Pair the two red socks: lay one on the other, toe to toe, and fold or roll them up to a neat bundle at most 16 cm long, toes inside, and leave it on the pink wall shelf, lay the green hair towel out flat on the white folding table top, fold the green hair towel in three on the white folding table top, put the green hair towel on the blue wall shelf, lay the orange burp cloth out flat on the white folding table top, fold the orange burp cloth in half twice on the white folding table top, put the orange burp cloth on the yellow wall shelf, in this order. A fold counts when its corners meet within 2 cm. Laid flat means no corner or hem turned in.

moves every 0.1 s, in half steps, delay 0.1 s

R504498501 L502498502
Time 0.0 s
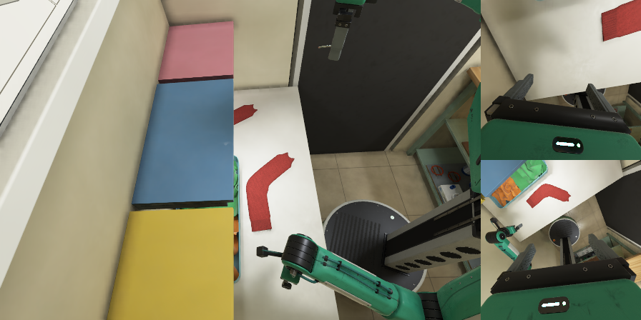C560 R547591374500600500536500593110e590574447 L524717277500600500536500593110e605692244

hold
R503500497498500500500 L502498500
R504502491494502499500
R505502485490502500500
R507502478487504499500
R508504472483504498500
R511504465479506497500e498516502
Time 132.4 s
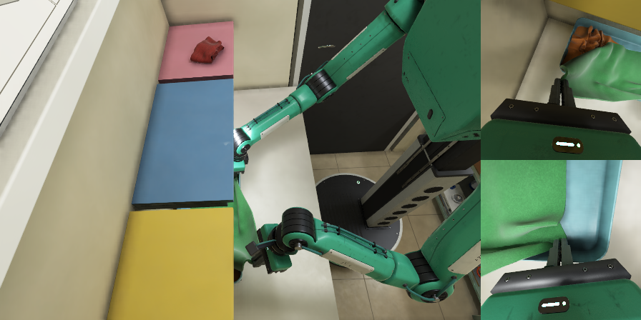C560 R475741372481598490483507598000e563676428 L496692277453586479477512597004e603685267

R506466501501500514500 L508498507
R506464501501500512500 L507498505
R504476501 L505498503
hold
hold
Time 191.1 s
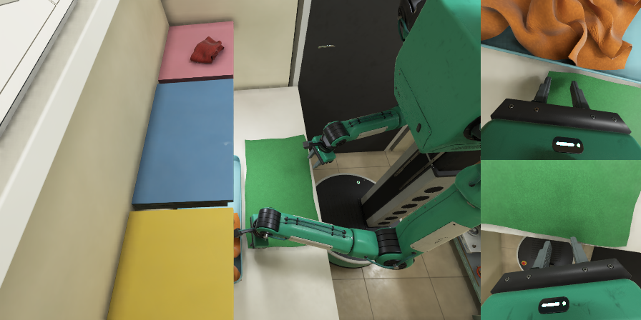C560 R560749387477597501466491594040e660704418 L492752306472596499493500600040e598705288

L500498502e489494470
Le480482437
Le474470420
Le470460423
Le469456427
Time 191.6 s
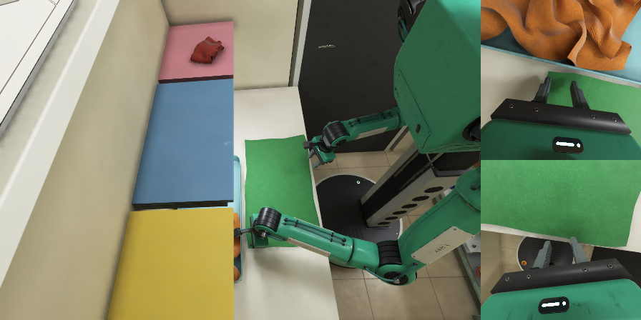C560 R560749387477597501466491594040e660705418 L492752307472596498493500600040e595702277

Le466454432
Le463452436
Le461448443
Le460446449
Le470458466
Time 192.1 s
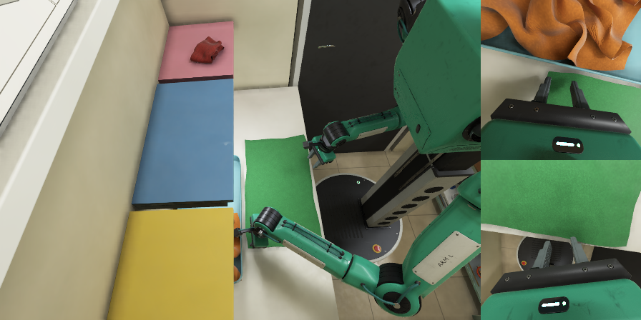C560 R560749387477597501466491594040e660705418 L492752307472596498493500600040e587690260

L502498502
hold
hold
hold
hold
Re483512533
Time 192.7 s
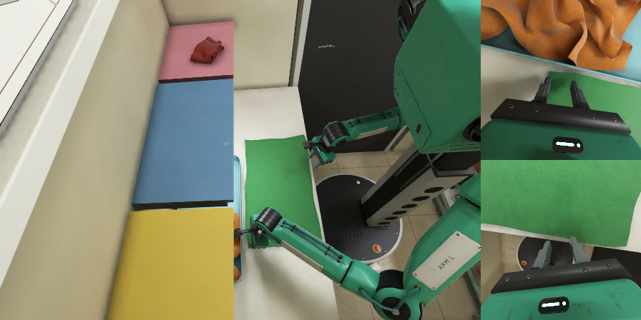C560 R561749387477597501466491594040e660705418 L492752307472596499493500600040e583685256

Re463522574
Re448526596
Re440522597
Re435516594
R500498500e430510589
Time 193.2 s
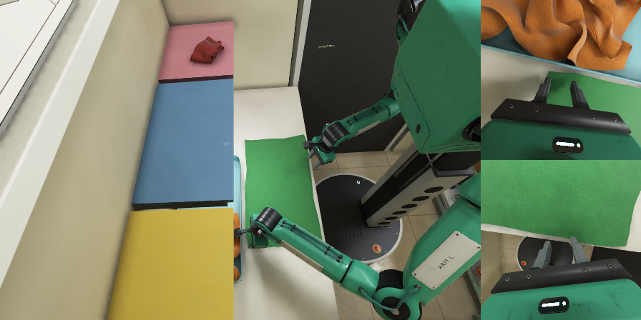C560 R560749387477597501466491594040e651709435 L492752307472596498493500600040e583685256

Re426504584
Re422498581
Re420494575
Re417490570
Re416486564
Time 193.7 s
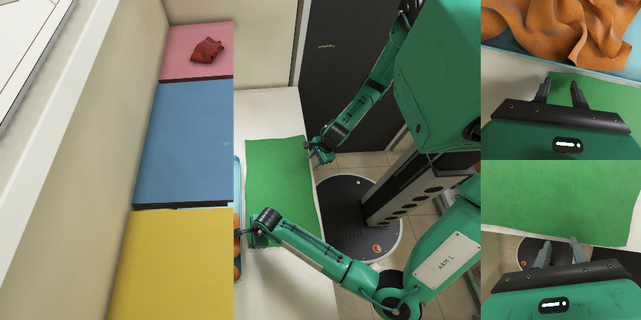C560 R560749387477597501466491594040e632710457 L492752307472596498493500600040e583685256

Re415480558
Re413476552
Re412472546
Re413470542
Re414466536
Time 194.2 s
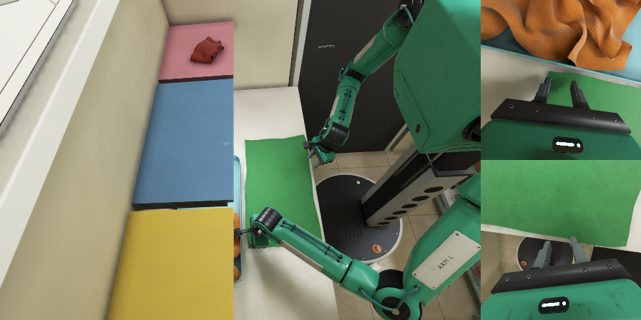C560 R560749387477597501466491594040e610705471 L492752307472596498493500600040e583685256

Re414464529
Re413460523
Re414458519
Re415454513
Re418452508
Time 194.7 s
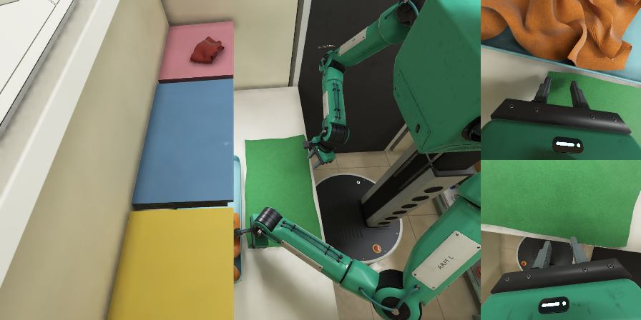C560 R560749387477597501466491594040e588695478 L492752307472596498493500600040e583685256

Re419450504
Re420448497
Re421446493
Re421444487
Re424442482
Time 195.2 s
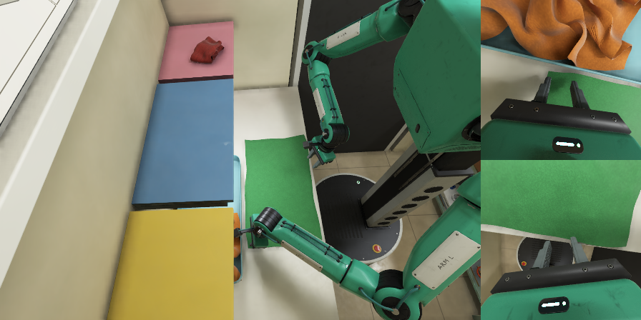C560 R560749387477597501466491594040e568682478 L492752307472596498493500600040e583685256

Re425440476
R502494489498502498500e443456472
R500486471496504499500
R500482455496506499500 L500500500
R501480451496508499500
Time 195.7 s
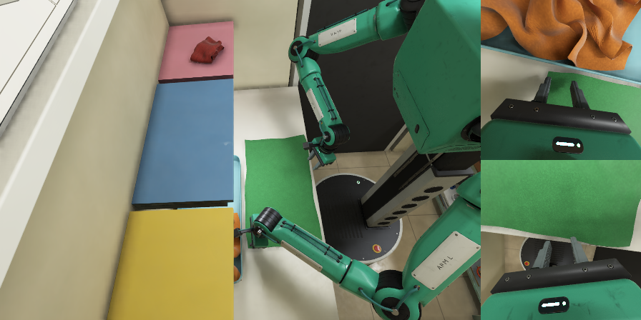C560 R560747383477597499468493594040e552671472 L492752307472596498493500600040e584685255

R501482449494508499500e491510461 L500500502
R498486447492508500500 L500500502498502502500
R498490445494508499500
R500492443493510497500e494514454 L502500502
R499494441496508499500 L500500500
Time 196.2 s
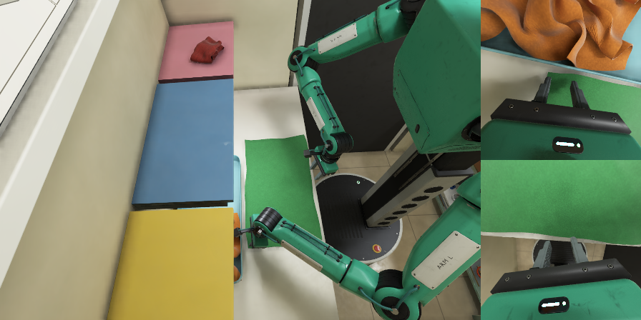C560 R560744369478597496475498597040e551675462 L492752307471596498494500600040e584685256

R497498439498508500500
R498502437498508502500 L500500500
R498502435498508502500e500514434 L500500502500502500500
R497504433498506500500 L500500502
R495504431500506500500 L500500502
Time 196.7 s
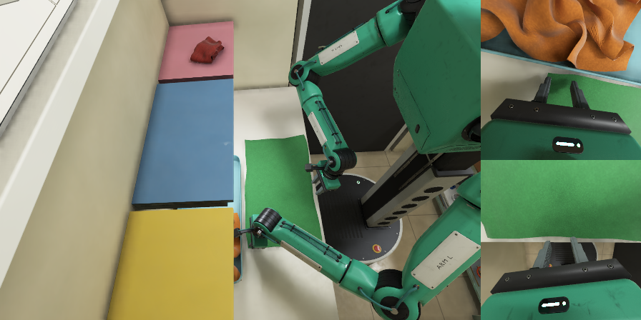C560 R559744352477597496482500598040e551679446 L491753307472596498495500600040e583685256

R497508431500508500500 L500500502
R497510429498508502500e506508427
R496512427498508502500 L498498502
R496512425498508502500 L498500502500502502500
R497516423500508500500
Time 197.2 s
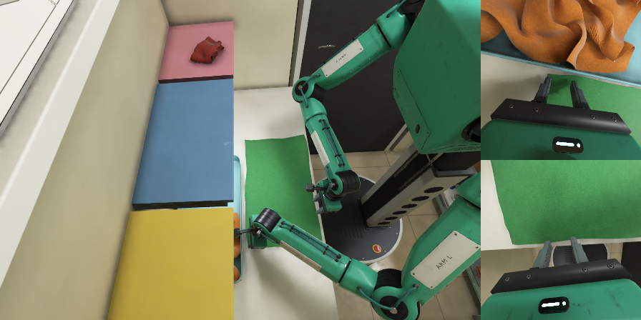C560 R557748333477597498489500599040e553682427 L491753307472596499495500600040e583685256

R495518421500506500500e521502418 L502500502
R494522419498506500500
R494524417498506502500 L500500502
R497518439498506502500
R500506471
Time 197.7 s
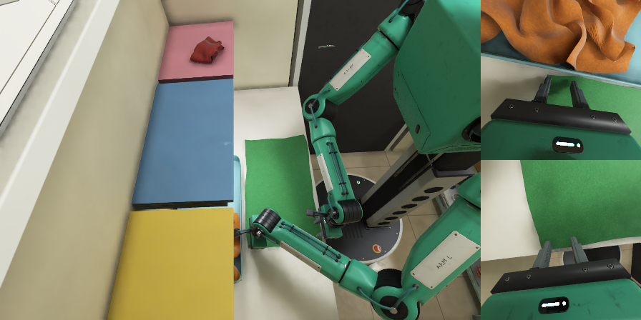C560 R556753312476597500495499600040e560683406 L491754307471596499496500600040e583685256

hold
hold
hold
R502500502
R502506500e497496497 L502504500
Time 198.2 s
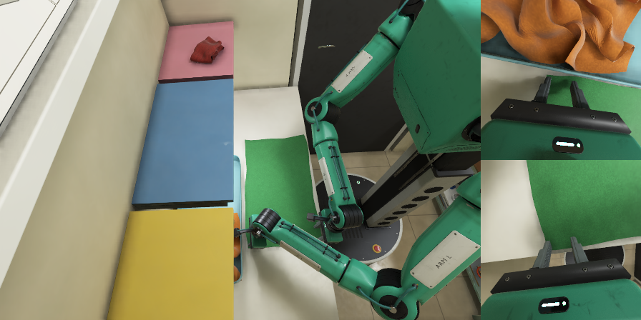C560 R556754311476597499496500600040e562684402 L490754307471596499496500600040e583685257

R502512502 L502510502
R500512502e497494495 L502512502
R503512503 L502512502
R502512502e492488492 L502512502
R502512502 L503510503
